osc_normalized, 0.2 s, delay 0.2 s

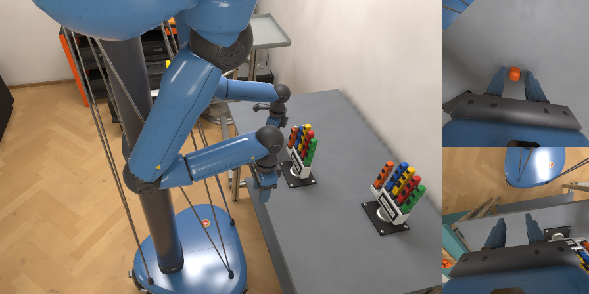R 210 -205 988, 0 0 -100, 0 100 0, 43. L 403 178 828, 0 0 -100, 68 73 0, 42. Base. Camera -36 -731 1770, 15 68 -72, 98 -22 1

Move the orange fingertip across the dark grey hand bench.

[0.000, 0.000, 0.000, 0.000, 0.000, 0.000, 0.10, 0.000, -0.001, -0.008, 0.000, 0.000, 0.000, 0.32, 0.000, 0.000, 0.000]
